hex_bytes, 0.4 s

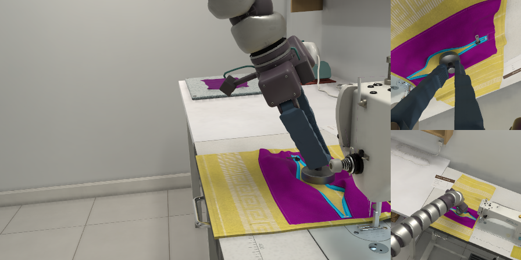R 197 247 601, 41 91 3, 24 -14 96, 19. Camera 288, -2 30 96, 100 7 0

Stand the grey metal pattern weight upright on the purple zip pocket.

7FE802807800800800BE1
